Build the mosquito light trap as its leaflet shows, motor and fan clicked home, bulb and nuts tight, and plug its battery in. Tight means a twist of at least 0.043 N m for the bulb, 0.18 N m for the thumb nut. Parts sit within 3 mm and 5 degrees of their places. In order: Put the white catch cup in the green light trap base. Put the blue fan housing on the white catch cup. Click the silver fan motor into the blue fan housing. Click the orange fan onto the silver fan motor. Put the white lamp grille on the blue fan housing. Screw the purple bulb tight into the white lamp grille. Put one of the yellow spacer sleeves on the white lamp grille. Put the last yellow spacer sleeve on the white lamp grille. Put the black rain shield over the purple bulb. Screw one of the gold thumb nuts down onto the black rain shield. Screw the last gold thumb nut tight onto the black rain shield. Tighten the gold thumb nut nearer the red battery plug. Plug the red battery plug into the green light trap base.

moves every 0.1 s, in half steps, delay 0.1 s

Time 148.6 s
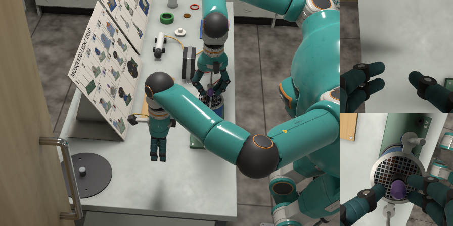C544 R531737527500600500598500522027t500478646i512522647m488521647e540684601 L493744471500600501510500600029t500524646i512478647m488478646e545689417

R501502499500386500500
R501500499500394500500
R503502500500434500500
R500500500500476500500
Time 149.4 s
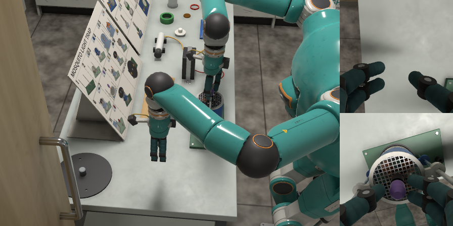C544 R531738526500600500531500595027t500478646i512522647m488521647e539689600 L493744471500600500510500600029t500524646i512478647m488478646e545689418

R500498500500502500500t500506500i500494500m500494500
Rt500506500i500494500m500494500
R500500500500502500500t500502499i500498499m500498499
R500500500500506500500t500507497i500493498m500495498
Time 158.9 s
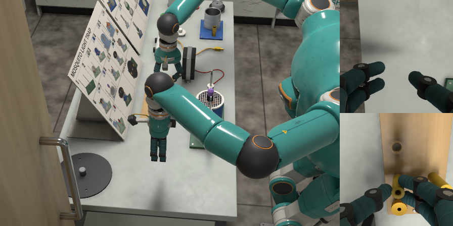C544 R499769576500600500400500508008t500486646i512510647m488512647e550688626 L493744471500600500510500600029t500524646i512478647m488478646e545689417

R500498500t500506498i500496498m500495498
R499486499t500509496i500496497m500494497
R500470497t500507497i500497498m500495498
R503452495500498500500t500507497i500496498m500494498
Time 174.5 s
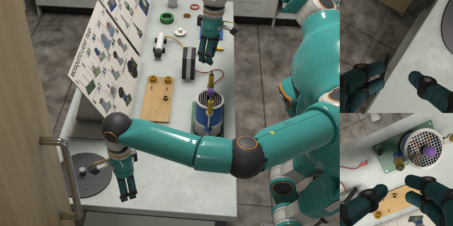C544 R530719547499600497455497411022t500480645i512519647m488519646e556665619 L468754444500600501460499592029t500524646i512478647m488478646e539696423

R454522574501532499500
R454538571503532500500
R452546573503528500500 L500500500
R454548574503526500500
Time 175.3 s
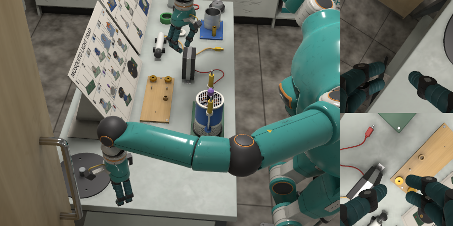C544 R511731577500600499423499436023t500480645i512520647m488519646e561674634 L466754443500600500457500590029t500524646i512478647m488478646e539696425

R475520538503512500500
R487512522
hold
hold
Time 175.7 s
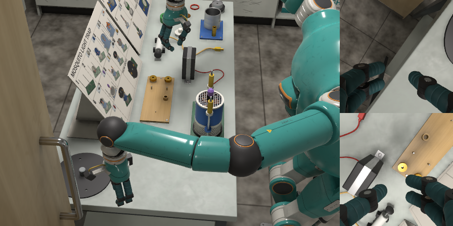C544 R505737588500600500417500445023t500480645i512520647m488519646e561677636 L466755443500600500457500590029t500524646i512478647m488478646e539696425

hold
hold
hold
B502501495
B508504482
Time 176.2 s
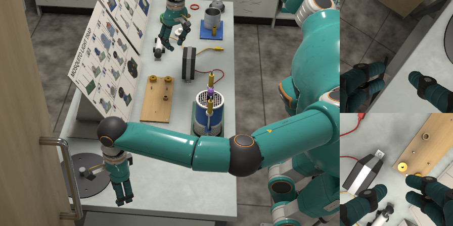C544 R505737588500600500417500445023t500480645i512520647m488519646e561677636 L466754443500600500457500590029t500524646i512478647m488478646e539696425

B516508464
B523511449
B526513442
B526513442
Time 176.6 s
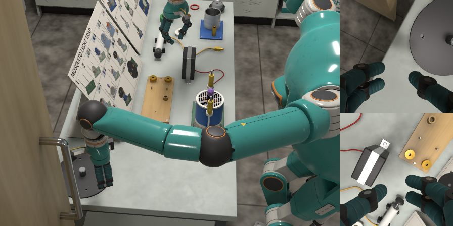C544 R505737599500600501411500455023t500480645i512520647m488519646e566677640 L450754460500600500467500595029t500524646i512478647m488478646e524696432

B522511451
B515507467
B506503486
hold
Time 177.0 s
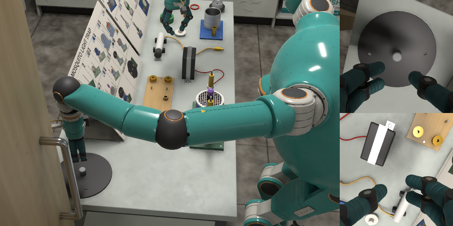C544 R506738612500600500406500467023t500480645i512520647m488519646e574677645 L434755480500600500480500598029t500524646i512478647m488478646e501696445

hold
hold
hold
hold
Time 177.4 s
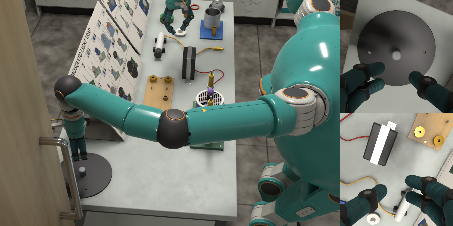C544 R507737611500600500406500466023t500480645i512520647m488519646e574677645 L435754480500600500480500598029t500524646i512478647m488478646e501696445

hold
hold
R494512487500472500500t500494500i500505500m500506500 L497522503500492500500
R487524474500444500500 L494546505500486500500
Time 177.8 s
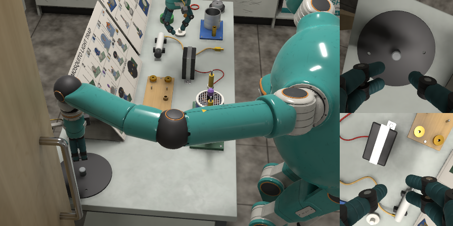C544 R507737611500600500407500464023t500480645i512520647m488519646e574677645 L435755480500600500479500598029t500524646i512478647m488478646e501696445

R488530468500432500500i500505500 L494554505500488500500
R489528470500432500500 L496544504
R490528471500430500500e479512489 L500526503
R492528473500430500500e479512489
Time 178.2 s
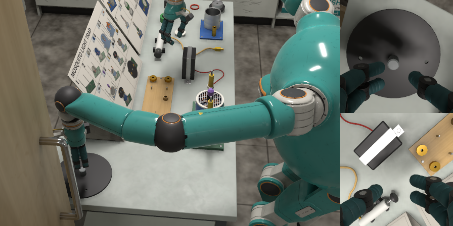C544 R504744605500600500435500424034t500474645i512525647m488525646e569681643 L434765481500600500472500596029t500524646i512478647m488478646e500701447

R492528473500430500500e481514490 L500500500
R493530474500430500500e479520489
R493526477500430500500e481520490
R491524478500430500500e484516491
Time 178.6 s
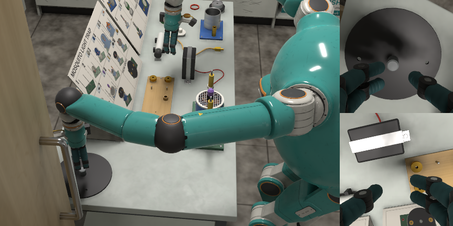C544 R503750599500600500483500402034t500474645i512525647m488525646e565684641 L434765481500600500472500596029t500524646i512478647m488478646e500702447

R491524478500430500500e484518491
R490526477500430500500e481518488
R487544471500432500500e474528483
R485558468500438500500e470532479
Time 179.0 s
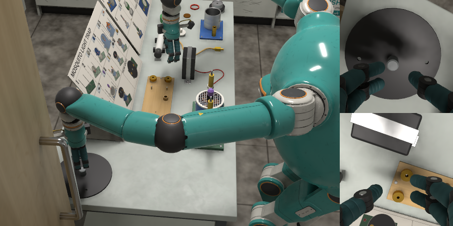C544 R500756594500600500534500406034t500474645i512525647m488525646e561688638 L434765481500600500472500596029t500524646i512478647m488478646e500701447

R491558475500450500500e478530485
R498544486500464500500
R500522494500482500500
hold
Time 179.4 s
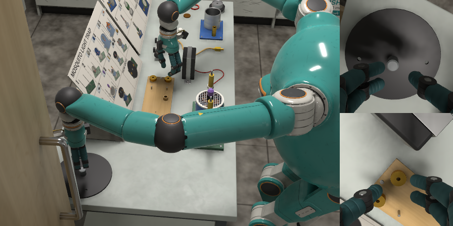C544 R499766589500600501563500422034t500474645i512525647m488525646e556694635 L434765481500600500472500596029t500524646i512478647m488478646e500701447

R500500500499500501500
hold
R501500501500500500500
L500502500
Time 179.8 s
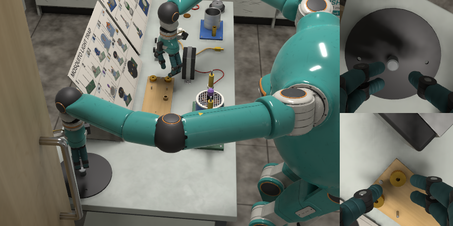C544 R499767589500600500564500423034t500474645i512525647m488525646e556695635 L434765481500600500472500596029t500524646i512478647m488478646e500701447

R500500500 L500514497
L502528496
L502536496
L500538497
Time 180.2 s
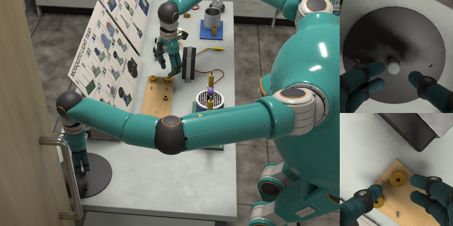C544 R499767589500600500564500423034t500474645i512525647m488525646e556695635 L434769481500600500472500596029t500524646i512478647m488478646e500703446

L501536499
L500528500
L500514500
hold
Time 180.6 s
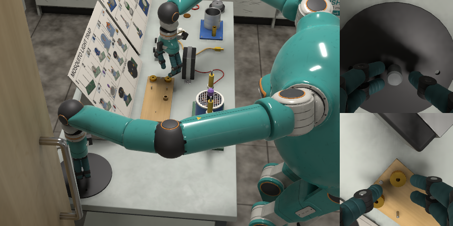C544 R499767589500600500564500423034t500474645i512525647m488525646e556695635 L434776480500600500472500596029t500524646i512478647m488478646e500706446

L500500500
hold
Lt500495500i500504500m500503501
L500500503t500494500i500505500m500504501
L500500503499498501500t500494500i500505500m500505500
Lt500494500i500505500m500506500
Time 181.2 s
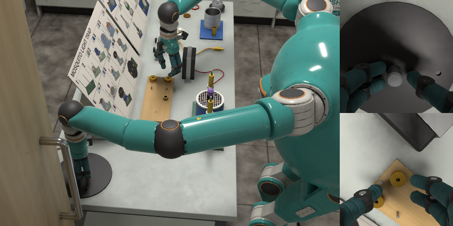C544 R499767589500600500564500423034t500474645i512525647m488525646e556695635 L434776480500600500472500596024t500521646i512480647m488479647e500707447

Lt500494500i500505500m500506500
Lt500494500i500505500m500506500
Lt500497500i500503500m500506500
Lt500495497i500504498m500504498
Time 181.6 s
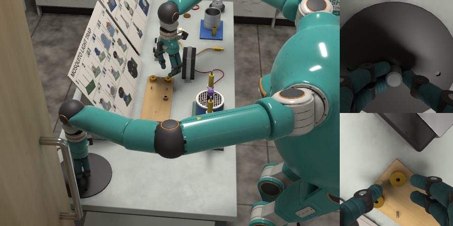C544 R499767589500600500564500423034t500474645i512525647m488525646e556695635 L434776481499600500472500596013t500515646i512485647m488485647e500706447

Lt500486493i500511495m500510495
L500502500t500479489i500516493m500515493
L500496500t500483492i500513495m500512495
L499476501
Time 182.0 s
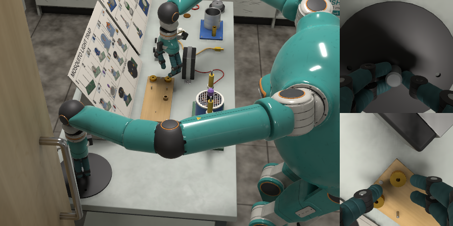C544 R499767589500600500564500423034t500474645i512525647m488525646e556695635 L434776481499600500472500596009t500513645i512486646m488487646e500706446

L500452503500502500500
L510428508501504499500t500483492i500514494m500512495
L521410511501506499500t500482491i500515494m500513494
L535406515499506499500t500480490i500517493m500515494
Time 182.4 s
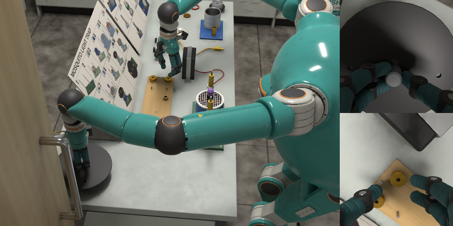C544 R499767589500600500564500423034t500474645i512525647m488525646e556695635 L435765482499600500473500596009t500513645i512486646m488487646e500702446

L547410522499508499500t500478489i500518492m500516493
L561420529500510500500
L570430534500510500500
L577444538500510500500
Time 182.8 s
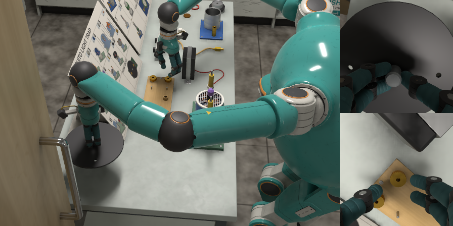C544 R499767589500600500564500423034t500474645i512525647m488525646e556695635 L446746487499600500480500598008t500512645i512486646m488487646e503693440

L584454543500510497500e514468482
L590464543500508497500
L591466545501508499500
L590468546501508499500
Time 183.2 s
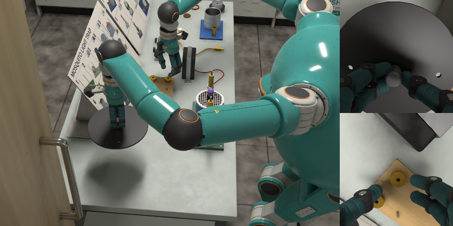C544 R499767589500600500564500423034t500474645i512525647m488525646e556695635 L465737496499600500486500599008t500512645i512486646m488487646e507686435

L588468544500508497500
L590466543499508499500
L594464542499508499500
L594462542501508499500
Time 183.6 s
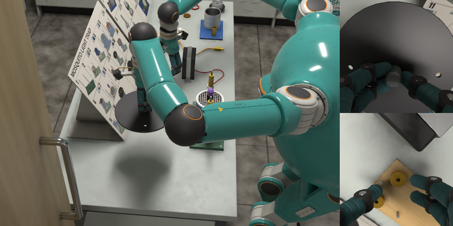C544 R499767589500600500564500423034t500474645i512525647m488525646e556695635 L482731504499600499492500600008t500512645i512486646m488488646e508683435

L590466543501506499500
L587470543500506497500e495472534
L586470541500508497500e495472537
L587470546500510500500e493472544
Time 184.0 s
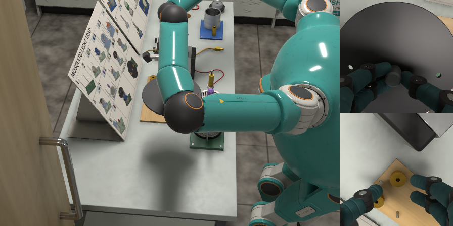C544 R499767589500600500564500423034t500474645i512525647m488525646e556695635 L504723514499600500498500600008t500512645i512486646m488488646e507678440

L587472549500510500500e493470555
L585476550500510497500e494470559
L581486548500510497500
L563504535
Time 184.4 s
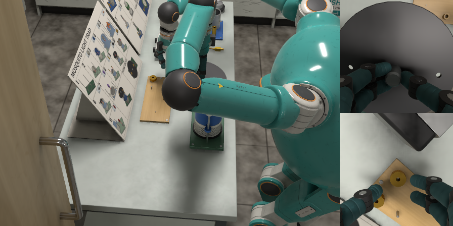C544 R499767589500600500564500423034t500474645i512525647m488525646e556694635 L522717524499600500505500600008t500512645i512486646m488488646e506671451

L546518521500504500500
L524520508
L508514500
L501510499
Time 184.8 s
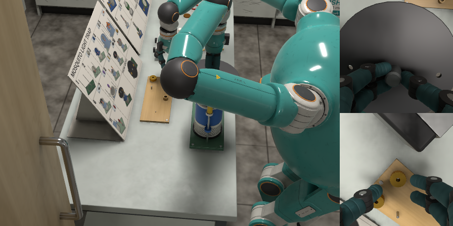C544 R499767589500600500564500423034t500474645i512525647m488525646e556695635 L531720528499600499508501600008t500512645i512486646m488488646e505669459

L500506497
hold
hold
L500500500
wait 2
L504504499499498501500t500480489i500519491
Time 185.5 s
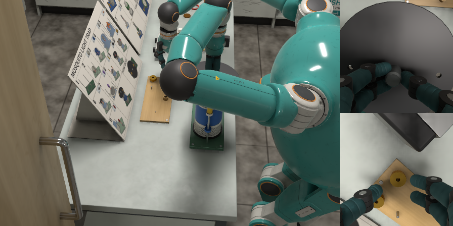C544 R499767589500600500564500423034t500474645i512525647m488525646e556695635 L531722528499600500508501600008t500512645i512486646m488488646e505670459

L506506497494498503500
L506508497494498503500
L504508499
L501508499
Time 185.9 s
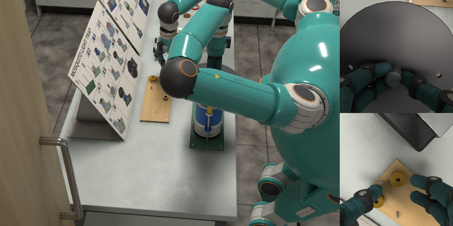C544 R499767589500600500564500423034t500474645i512525647m488525646e556695635 L532723527498600497507503600008t500512645i512486646m488488646e505670460

L500508497
L499508499
L499508499
hold
